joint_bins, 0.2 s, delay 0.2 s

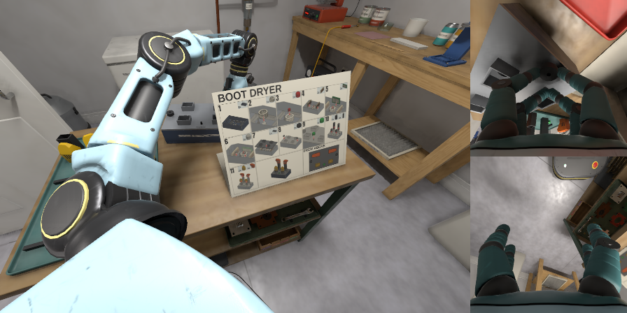R joints -11 131 25 120 -49 79 129, 381 -260 184, 0 0 -100, 0 100 0, 112, tips 19 -66 131, 19 66 131, -19 66 131, -19 -66 131. L joints -65 139 42 47 -56 97 -95, 524 444 98, -26 0 -97, -2 -100 0, 21, tips 19 19 130, 19 -19 131, -19 -6 128, -19 5 129. Torso joints 574. Base. Head 42 48. Camera 112 53 472, 49 45 -75, 67 -74 0

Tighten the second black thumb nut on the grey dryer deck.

128 128 128 128 128 128 128 255 128 128 128 128 128 128 128 128 128 128 128 128 131 127 127 135 122 125 106 16 128 128 128 128 128 128 128 128 128 128 128 128 128 128 128 128 128 128
